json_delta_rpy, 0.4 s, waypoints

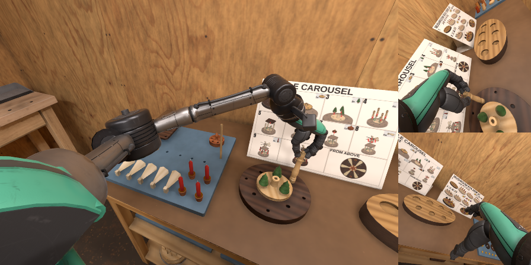R 382 -415 332, 25 0 -97, 97 0 25, 96, tips 15 -12 123, 21 106 124, 4 106 125, -13 107 122, -28 104 102. L 579 61 150, 1 0 -100, -68 73 -1, 10, tips 15 -35 124, 23 -59 125, 6 -61 125, -10 -43 56, -22 -41 51. Base. Head 36 32. Camera 108 53 510, 64 50 -58, 59 -80 -5

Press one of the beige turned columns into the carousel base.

{"right": {"position": {"x": -0.1, "y": 0.6, "z": 0.5}, "rotation": {"roll": 0.2, "pitch": 0.4, "yaw": -0.1}}, "left": {"position": {"x": 0.1, "y": -0.2, "z": -5.2}, "rotation": {"roll": -0.1, "pitch": 0.7, "yaw": -0.5}, "grip": 0.00, "thumb": {"thumb_x": 1.8, "thumb_y": -15.9, "thumb_z": -6.0}, "index": {"index_x": -1.0, "index_y": 7.7, "index_z": -2.5}, "middle": {"middle_x": 0.0, "middle_y": 8.5, "middle_z": -3.4}, "ring": {"ring_x": -0.1, "ring_y": -0.3, "ring_z": -0.2}, "little": {"little_x": 0.3, "little_y": 0.0, "little_z": 0.0}}, "base": {"forward": 0.2, "left": 0.1, "turn_left": 0.0}}
